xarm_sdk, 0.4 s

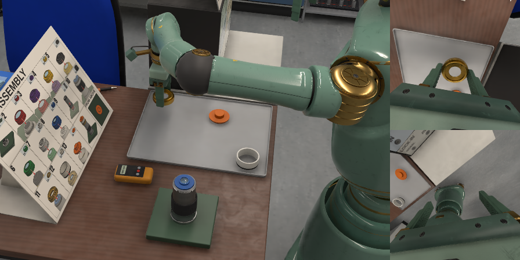R 380 -158 263, 0 0 -100, 0 -100 0, 110. L 605 214 87, 0 0 -100, 34 -94 0, 59. Base. Camera -87 1172 1032, 39 -63 -67, -84 -55 3
right.set_servo_cartesian([380.3, -157.9, 263.0, 180.0, 0.2, 0.0])
right.set_gripper_position(850)
left.set_servo_cartesian([604.9, 214.3, 86.7, 179.9, -0.2, 19.9])
left.set_gripper_position(456)
base.move(0.0, 0.0, 0.0)

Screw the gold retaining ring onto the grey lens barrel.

right.set_servo_cartesian([380.3, -157.7, 262.9, 180.0, 0.1, 0.0])
left.set_servo_cartesian([590.9, 229.8, 161.4, 180.3, -0.2, 30.6])
left.set_gripper_position(425)
base.move(0.1, 0.0, 0.0)
